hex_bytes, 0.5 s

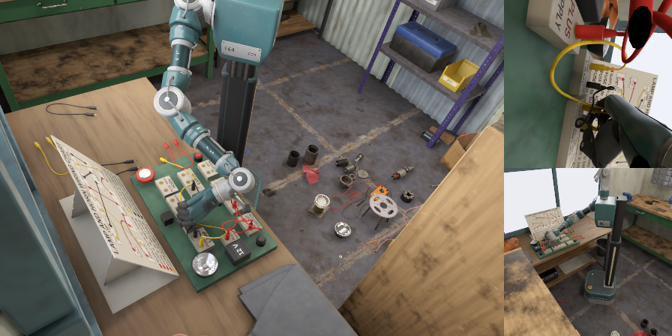R -92 956 652, -77 57 29, -35 0 -94, 0, tips 17 35 105, 19 56 108, 6 45 63, -10 43 56, -22 42 51. Base. Camera 1791, 10 74 67, 99 -14 0

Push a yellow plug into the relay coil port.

7F17F67F2800800800FFF800800800800800800800800800800800800800800800800800800
